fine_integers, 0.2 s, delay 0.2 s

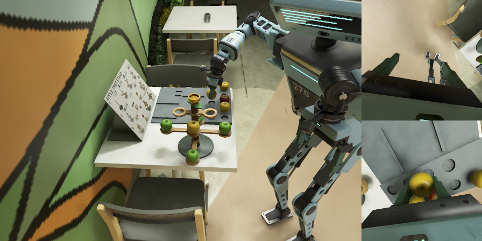R 287 -517 821, 13 -11 -99, -65 -76 0, 53. L 435 349 1177, 0 0 -100, 0 -100 0, 110. Base. Camera 963 743 1749, -28 -74 -61, -92 39 -5
28730,-51674,82098,28796,-10717,2420,5326,43481,34938,117663,31408,18,-3,11000,0,0,0

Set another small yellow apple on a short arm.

33110,-44171,87814,30181,-6907,2295,4342,43512,34957,117641,31406,17,-7,11000,6,2,0
